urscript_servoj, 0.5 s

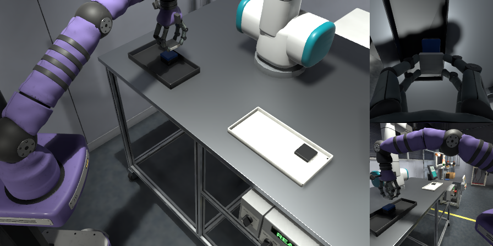R joints -60 59 -1 39 1 82 15, 398 579 99, 0 0 -100, 71 70 0, 44, tips 18 -30 146, 18 30 146, -18 30 146, -18 -31 146. Torso joints 495. Camera 546 -561 860, -7 69 -72, 100 7 -3
servoj([-1.0497, 1.0319, -0.0183, 0.6743, 0.0142, 1.4312, 0.2560])
rq_move(166)
set_thumb([0.018, -0.030, 0.146])
set_index([0.018, 0.030, 0.146])
set_middle([-0.018, 0.030, 0.146])
set_ring([-0.018, -0.031, 0.146])
set_torso([0.495])

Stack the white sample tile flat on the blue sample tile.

servoj([-1.0745, 1.0573, -0.0172, 0.6838, 0.0135, 1.3963, 0.2813])
rq_move(196)
set_thumb([0.018, -0.015, 0.142])
set_index([0.018, 0.007, 0.140])
set_middle([-0.018, 0.007, 0.139])
set_ring([-0.018, -0.007, 0.140])
